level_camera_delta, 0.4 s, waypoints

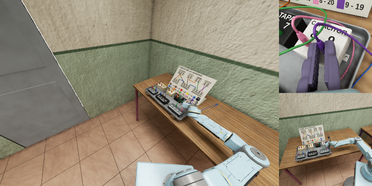R 480 643 600, 36 39 85, 92 0 -39, 9. Base. Camera 742, 0 64 76, 100 0 0

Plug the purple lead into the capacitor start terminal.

R500498502498500500491 B500500501
